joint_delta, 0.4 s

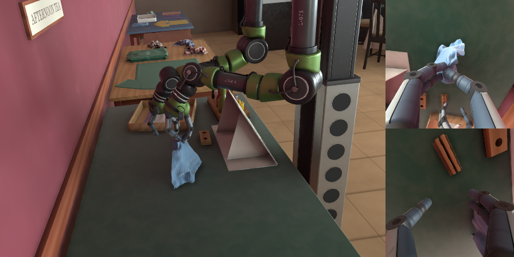R joints -7 -5 89 -17 -55 -147, 459 -195 100, -13 5 -99, -93 34 13, 70, tips 0 -44 145, 12 43 147, -12 43 147. L joints -37 -9 103 -27 -63 -136, 415 25 174, 1 0 -100, 100 1 1, 0, tips 0 0 143, 12 -13 146, -12 -19 145. Torso joints 840. Base. Camera 455 1166 743, -7 -90 -42, -99 11 -7

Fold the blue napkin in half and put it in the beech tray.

R440511483491509512501t500500500i500500500m500500500 L568467462521575477500t500486491i500514495m500508497 B500500500
